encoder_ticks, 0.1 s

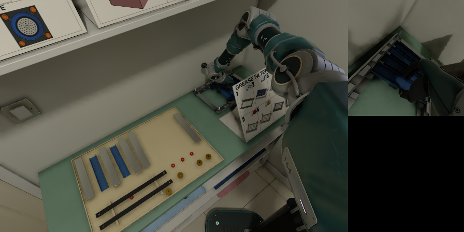R joints 28 87 -99 67 -101 48 -39, 99 -712 881, -1 0 -100, -80 -60 1, 29, tips 14 24 124, 24 68 125, 6 68 125, -10 43 56, -22 42 51. Torso joints 888. Base. Camera 302 147 1649, 9 -65 -76, -100 -5 -7
2372,3039,923,2811,899,2591,1607,29,14,24,124,24,68,125,6,68,125,-10,43,56,-22,42,51,888,0,0,2048

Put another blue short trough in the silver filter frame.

2370,3034,922,2807,900,2588,1609,14,16,38,121,23,62,124,6,61,123,-10,44,55,-21,42,51,888,0,0,2048
